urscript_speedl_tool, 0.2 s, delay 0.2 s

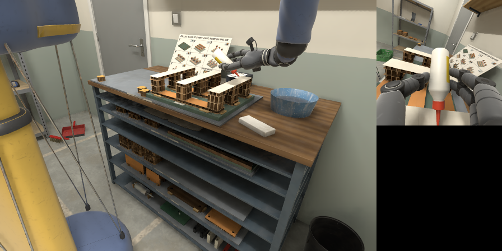R 174 187 964, -65 25 72, 66 -28 69, 39, tips 0 -31 176, 15 30 177, -15 30 177. Base. Camera 1267, 0 46 89, 100 -1 0

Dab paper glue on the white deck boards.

speedl(in_tool([-0.088, 0.107, 0.035, 0.01, 0.00, 0.01]), a=5)
rq_move(214)
set_thumb([0.000, 0.000, 0.000])
set_index([0.000, 0.000, 0.000])
set_middle([0.000, 0.000, 0.000])
set_base([0.000, 0.000, 0.00])
